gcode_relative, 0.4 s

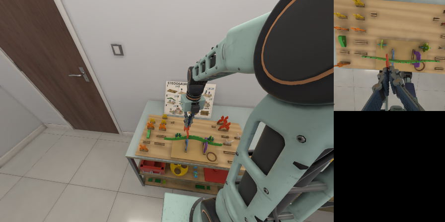R 413 79 267, 0 0 -100, 31 -95 0, 3. Base. Camera 2 145 735, 73 9 -68, 12 -99 0

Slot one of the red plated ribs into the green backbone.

G91 G1 X-0.2 Y-31.6 Z-13.1 A0.1 B0.0 C-15.3 S0.0
